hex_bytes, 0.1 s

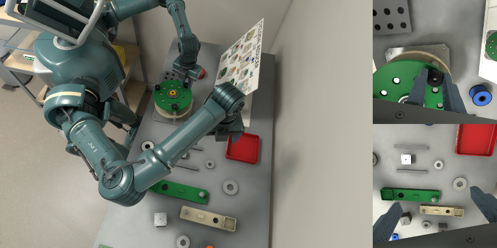R 108 620 310, -1 100 0, 100 1 6, 110. L 24 756 643, 0 100 0, 86 0 -50, 23. Base. Camera 883, 3 86 51, 100 -3 0

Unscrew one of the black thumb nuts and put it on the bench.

8008008008008008000008007F98008098036ADDCA800800800
